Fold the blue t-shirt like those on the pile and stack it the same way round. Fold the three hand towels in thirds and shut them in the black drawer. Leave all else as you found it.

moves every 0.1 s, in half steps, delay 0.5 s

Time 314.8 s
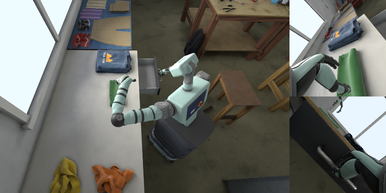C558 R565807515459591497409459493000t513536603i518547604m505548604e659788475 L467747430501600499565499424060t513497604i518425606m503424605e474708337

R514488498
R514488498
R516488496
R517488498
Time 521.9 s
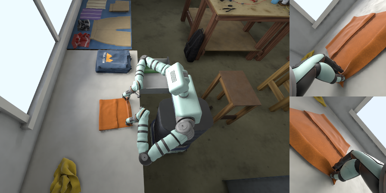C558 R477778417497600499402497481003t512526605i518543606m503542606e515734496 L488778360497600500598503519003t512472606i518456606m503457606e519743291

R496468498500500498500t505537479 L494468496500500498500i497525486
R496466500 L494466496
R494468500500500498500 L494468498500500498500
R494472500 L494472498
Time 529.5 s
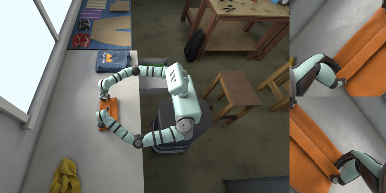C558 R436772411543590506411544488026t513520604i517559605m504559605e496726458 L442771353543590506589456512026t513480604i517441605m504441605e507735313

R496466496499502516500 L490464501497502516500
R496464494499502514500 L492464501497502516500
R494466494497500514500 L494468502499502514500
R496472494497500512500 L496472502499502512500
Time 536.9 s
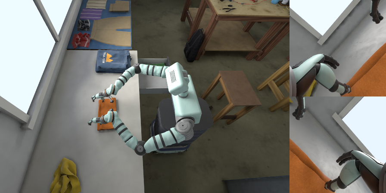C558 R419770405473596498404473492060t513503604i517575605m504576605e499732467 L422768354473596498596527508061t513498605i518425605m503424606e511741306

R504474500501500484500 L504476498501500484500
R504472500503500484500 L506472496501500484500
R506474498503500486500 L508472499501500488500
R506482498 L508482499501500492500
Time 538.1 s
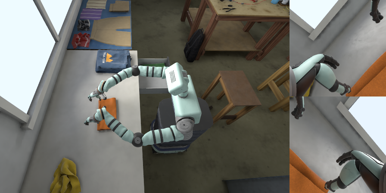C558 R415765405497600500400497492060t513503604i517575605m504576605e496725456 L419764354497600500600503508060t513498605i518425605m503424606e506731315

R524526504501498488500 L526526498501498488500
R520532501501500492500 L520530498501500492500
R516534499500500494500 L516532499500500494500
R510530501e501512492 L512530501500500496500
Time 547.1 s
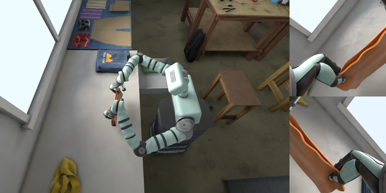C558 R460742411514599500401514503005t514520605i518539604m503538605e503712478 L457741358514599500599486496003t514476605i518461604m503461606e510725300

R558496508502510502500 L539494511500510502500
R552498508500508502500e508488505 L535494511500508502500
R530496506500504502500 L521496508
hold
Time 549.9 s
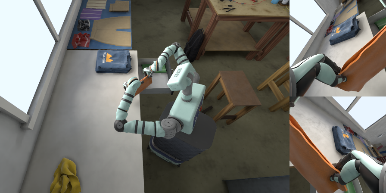C558 R521741455505600495429507570005t509521605i518538604m503539606e578700500 L483740418505600495570493429002t516476605i518461605m503462605e477724336

B496519428
Lt501461480 B496518432
Rt510541481 B496517436
B496516442
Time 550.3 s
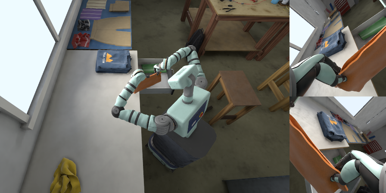C558 R545741465504600494451507587005t508521605i518538604m503539606e616700491 L498740440503600494548493413002t517476605i518461605m503462605e469724365

B497514448
B497512454
B497510461
B498508469
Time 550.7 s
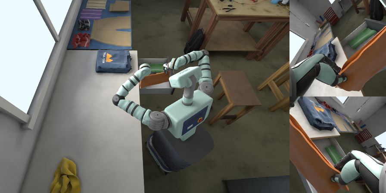C558 R562741468502600493468507595004t507521604i518537604m503540606e634700482 L511740452502600493531493405002t517476605i518461605m503463605e468724382

B498506477
B499504484
B500502492
hold
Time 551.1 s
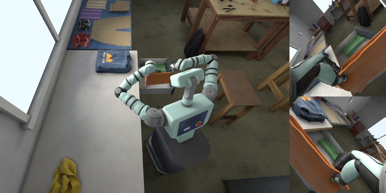C558 R576741467501600493483507598004t506521604i518537604m503540606e650700469 L523740460501600493516493402002t518476605i518461605m503463605e471724398

hold
hold
R501498498 L501498498
R493506506 L495508507
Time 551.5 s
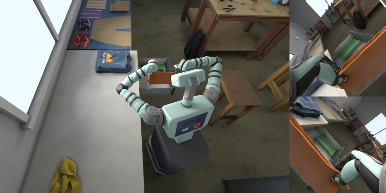C558 R582741467501600493490507599004t506521604i518537604m503540606e657700463 L529740463501600493509493401001t518476605i518461605m503463605e473724406

R487516517500502500500 L491518518499502502500
R485522522 L487524525500502504500
R483524524 L486526527
R485526524500502500500 L487526525501500503500
R485528522 L487528523500502504500
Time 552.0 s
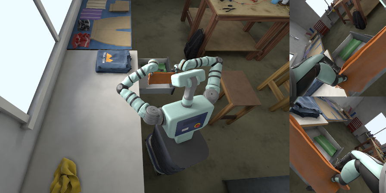C558 R582741467501600493490507599004t505521604i518537604m503540606e656701463 L529740463501600493509493401001t518476605i518461605m503463605e473725406

R488532521502502501500 L488530521500502504500
R488534521 L490532522500502504500
R491536520501502503500 L492534521500502504500
R493540519502504501500 L495536519500502504500e516536504
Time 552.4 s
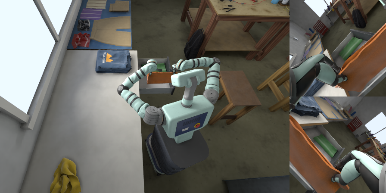C558 R579746472501600493490507599004t505521604i518537604m503540606e654704465 L526746469499600493509493401001t518476605i518461605m503463605e474729406

R497542514500502500500 L498540516500500504500e516538502
R498542512 L500542513500500504500
R498544510e499548502 L500544511500500504500
R500548511 L501548509500500504500
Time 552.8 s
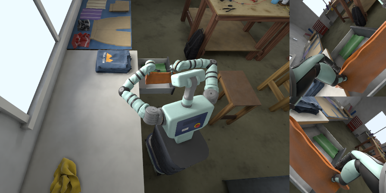C558 R576754477501600493492507599004t505521604i518537604m503540606e651711466 L523753474496600492508493401001t518476605i518461605m503463605e476735407

R501550509 L500550506500500504500
R500550506 L500550506500500504500
R499550508 L501550509
R500548511 L500550511500500504500
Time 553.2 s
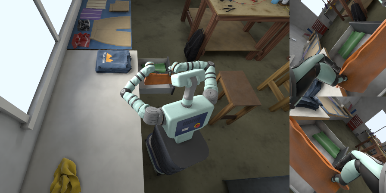C558 R574763481501600493493507599004t505521604i518537604m503540606e651718467 L522762479492599492507493401001t518476605i518461605m503463605e479742407

R500546513502500501500 L500548513502502505500
R499546515504500501500 L497548514503502503500
R499544519 L498544516506500502500
R500540523506500500500 L499542519506500502500
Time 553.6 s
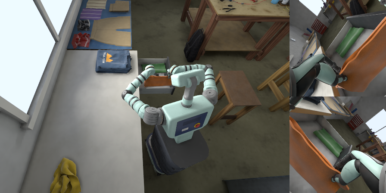C558 R574775484501600493493507599004t505521604i518537604m503540606e651727467 L522774481489599492508492401001t518476605i518461605m503463605e481748407

R499538525508500501500 L500538523508500503500
R499534527508500501500 L502532529509502503500
R500530530510500502500 L499528532509502503500
R501526532512500502500 L496528533510502502500
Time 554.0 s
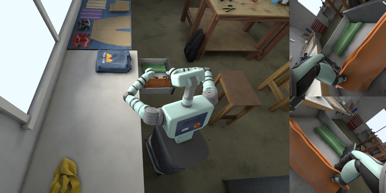C558 R574786487501600494493506600004t505522604i518537604m503540606e650735466 L522786484486599492507493400001t518476605i518461605m503463605e484754406

R500526534510502502500 L494526534512502502500
R500526534510500502500 L496524533512502502500
R499526532510500502500 L497524531510502502500
R500526530512500502500 L500526530510502502500
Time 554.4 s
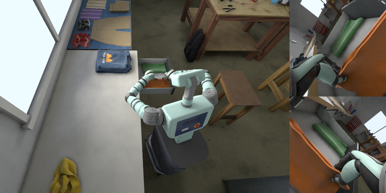C558 R574796493501600498493502600004t505522604i518537604m503540606e649741465 L522795490484599497507498400001t518476605i518460605m503463605e487757407

R499524527512500502500 L499524527513502500500
R497524525512500502500 L498524523513502500500
R497522525511500500500 L496522522511500500500
R498518523508500501500 L499518521508500501500
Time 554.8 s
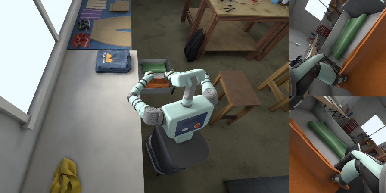C558 R573803501500600505493495600004t505522604i518537604m503540606e648745464 L521802498483598504505505400001t518475605i518460605m503463605e492759408

R500508513506500502500 L498510510506502500500
R499500502504500501500
hold
hold
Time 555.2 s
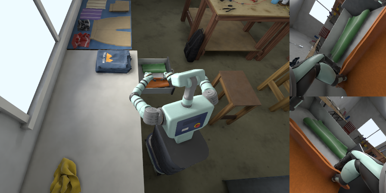C558 R573809508499599513493487599004t505522604i518537604m503541607e646749463 L521808505482598512504513401001t518475605i518460605m503463605e496760410

Rt511540482 Lt500462481
Rt511536485i497483490m502488492 Lt499466484i497520488m501508494
Rt509521494i500500498m501500496 L501498498t497481494i499505497m500495499
Rt508503500i500515501m501512500 Lt495499499i500487501m500488500
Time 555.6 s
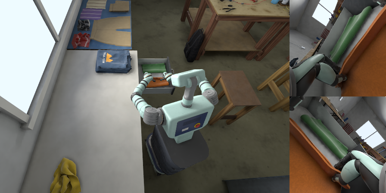C558 R573812511499599517493483598004t505523604i518537604m503541607e644751462 L520811508482597516503517402001t518475605i518460605m503463605e498761411

Rt507497500i500517501m501514499 Lt495505500i500484500m500486500
Rt508496500i499515499m500513498 Lt494507500i499485499m500485499
Rt506496500i499511499m500509498 Lt496507500i499490499m500487499
Rt504497501i500503500m500503500 Lt497505500i500497500m500495500
Ri500499501m500499501 Lt498504500i500501501m500500501
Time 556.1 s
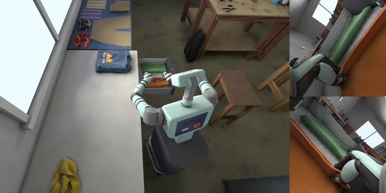C558 R573812511499599517493483598005t505523604i518540605m503543606e644751462 L520811508482597516503517402003t518474605i518458605m504460605e498761411

R501498498t499506499i500498500m500499500 Lt500498500i500499500m500499500
Rt499514497i500494499m500497499 Lt502491499i500502499m500500499
Rt500518495i500491498m500495498 Lt502486498i500505499m500502499
Rt500512497i500494499m500497499 Lt503483496i500508498m500504499
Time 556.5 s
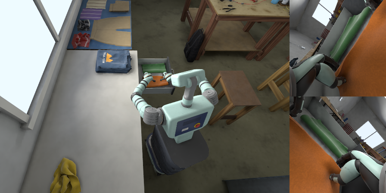C558 R573812512499599517493483598025t513522604i518559605m504559605e644751462 L521811508482597516503517402024t512478604i517441605m503442605e498761411

Rt500504499i500498499m500498500 Li500507498m500504499
Rt499500501i500499500 Lt501495499i500503500m500503500
Rt499498501i500501500m500500501 Lt500501501i500500501m500501501
R500494500t499497501 L500494500t500502501i500499501
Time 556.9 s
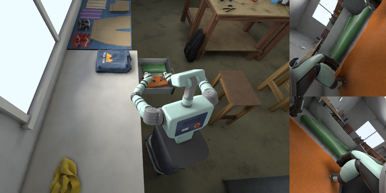C558 R573812512499598517493483598019t514526603i518557605m504558605e645751462 L520811508482597516503517402024t512477604i517441605m503440605e498761411

R498490506i500501500 L501490509500498500500t500502501
R498486512t500498501 L501486515m500501500
R498482516t500498501 L499482519t500502501
R498480518498502499500i500501501e486482508 L499478519497500501500
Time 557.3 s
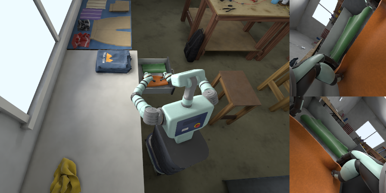C558 R573812512499598517493483598010t514532603i518555604m504556605e645751462 L520811508482597516503517402009t513466602i518446604m503444604e498761411

R499476521496502499500t500499500e485480507 L499476519496498500500
R499472519496500500500e490484505 L499472519496498500500
R500470511496500500500e493484506 L500468513496500499500
R500466504496500499500t500493500i500501500m500502500 L499466504496500499500
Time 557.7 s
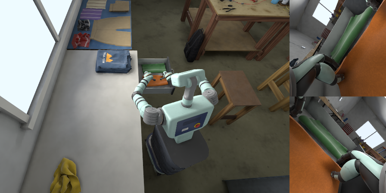C558 R572811514499599517493483598014t513529604i518556604m504556605e644750462 L521810511482597516504517402012t513469604i518445605m503444605e500759412

R499464502494500498500 L500464500496498500500
R500508496502500501500m500501500 L500506496502500501500
L500520494
hold
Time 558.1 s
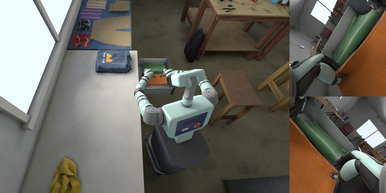C558 R572806518499599514494486599016t513528604i518557605m504556605e643746464 L520805516482598512505513401013t513471604i518445605m503444605e505754417

hold
hold
L499504491i500499500
R501496498 L499512487t500505500i500496500m500497500
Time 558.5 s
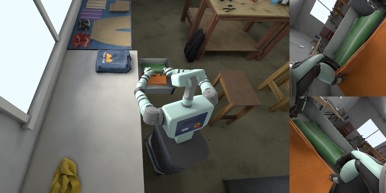C558 R572805518499599514493486599024t513521604i518558605m504558605e643746464 L520804516482598512505513401013t513471604i518445605m503444605e505753418

L500514487t499514501i500490501m500490501
L500514487t500519500i500487500m500486500
L500514487t500516500i500489500m500489500
L500512489
L501506492
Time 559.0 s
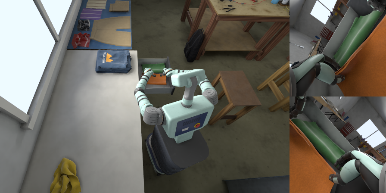C558 R572805518499599514493486599024t513521604i518558605m504558605e643746464 L520805515482598512505513401014t513471604i518444605m503444605e505754417

Lm500499500
hold
hold
hold
